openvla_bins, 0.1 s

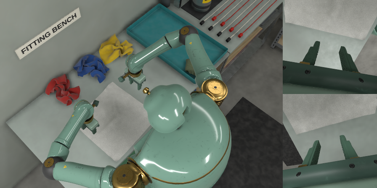R -33 -51 1638, 0 50 87, -75 -57 33, 48. L -258 174 1505, -1 50 86, 75 57 -33, 48. Base. Camera 2330, 1 -49 -87

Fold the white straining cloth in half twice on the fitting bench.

126 136 142 128 127 127 111 130 135 143 128 128 127 110 128 128 128
